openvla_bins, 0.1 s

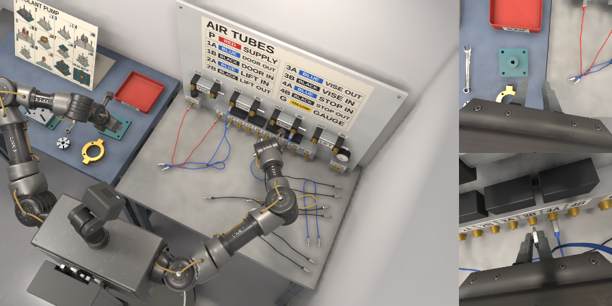R 178 -23 1822, 20 -6 98, 90 41 -16, 12. L -442 -109 1694, 15 16 98, 82 53 -22, 28. Base. Camera 1692, 5 -44 -90

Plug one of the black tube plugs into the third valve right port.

130 125 130 128 128 128 0 128 128 128 128 128 128 65 128 128 128
